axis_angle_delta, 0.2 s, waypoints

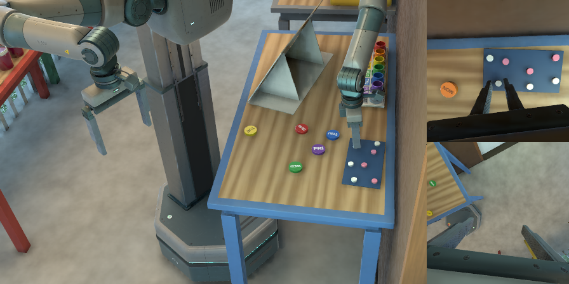R 410 -533 459, 0 0 -100, 0 -100 0, 128. L 593 196 34, 9 8 -99, 65 -76 0, 30. Base. Camera 1394 -998 1356, -59 44 -67, 67 73 -11

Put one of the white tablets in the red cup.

right position: 0.0 0.0 0.0
left position: -0.1 -0.1 -0.9
base: 0.0 0.0 0.0
